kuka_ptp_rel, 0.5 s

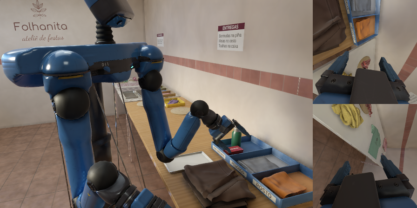R joints 22 -4 145 25 -87 -109, 491 -280 277, 84 12 -53, 53 8 85, 94. L joints -8 8 143 -32 -110 106, 482 274 293, 60 43 -68, 60 32 73, 94. Torso joints 675. Base. Camera 702 -623 720, -55 79 -28, 82 57 -4

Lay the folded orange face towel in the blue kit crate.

R: PTP_REL {A1 0.05, A2 -0.04, A3 0.06, A4 0.05, A5 -0.01, A6 -0.02}
L: PTP_REL {A1 -0.83, A2 -1.94, A3 3.29, A4 -0.50, A5 -0.27, A6 -0.74}
